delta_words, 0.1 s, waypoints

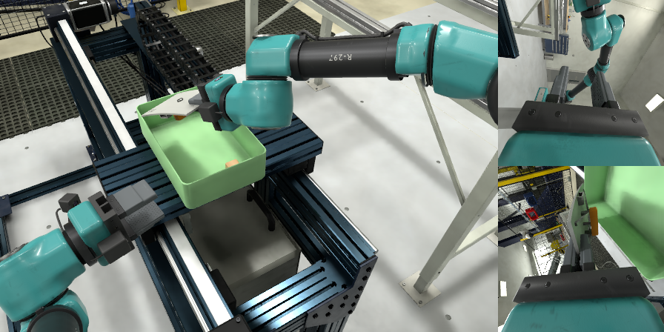R -98 488 644, -68 42 60, 32 91 -27, 4. L -154 477 378, 78 -7 63, -5 -100 -4, 40. Camera 695, 0 72 69, 100 0 0

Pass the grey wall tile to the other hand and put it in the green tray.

R left 28 down 8 away 16 tipnear 1 cw 16 close 4 L right 0 tipaway 0
